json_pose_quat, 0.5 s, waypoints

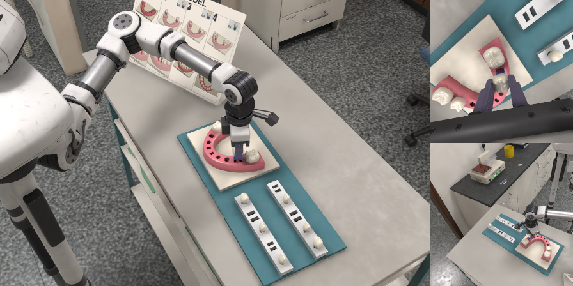R 628 -242 102, 0 0 -100, -67 -75 0, 27. Base. Camera -6 -826 1121, 45 48 -76, 72 -70 -1
{"arm": {"position": [0.628, -0.242, 0.102], "rotation": [0.000, 0.935, -0.356, 0.000], "gripper": 0.027}, "base": [0.000, 0.000, 0.000]}

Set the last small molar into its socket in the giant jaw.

{"arm": {"position": [0.629, -0.243, 0.092], "gripper": 0.024}}
